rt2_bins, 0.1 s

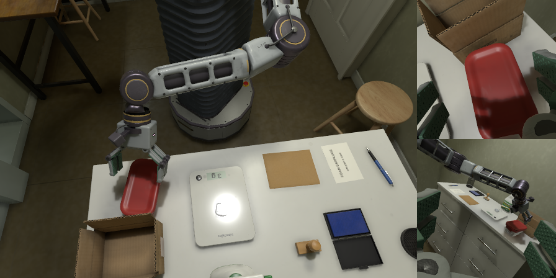R 413 -121 318, 14 99 -9, 99 -13 9, 112. L 778 371 133, 58 32 -75, 49 -87 0, 112. Camera 821 656 735, -35 -30 -89, -61 79 -3

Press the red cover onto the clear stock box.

0 128 128 128 128 128 128 0 119 127 137 130 127 123 0
